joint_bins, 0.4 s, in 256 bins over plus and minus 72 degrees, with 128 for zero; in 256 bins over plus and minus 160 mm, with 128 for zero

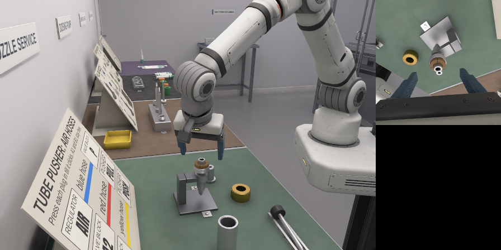R joints -43 37 88 -15 73 -33, 488 319 156, -5 -38 -92, 99 -13 0, 88. Torso joints 539. Base. Camera 425 1010 508, 13 -92 -37, -99 -14 0

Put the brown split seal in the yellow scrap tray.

128 131 130 128 124 129 93 128 128 128 128
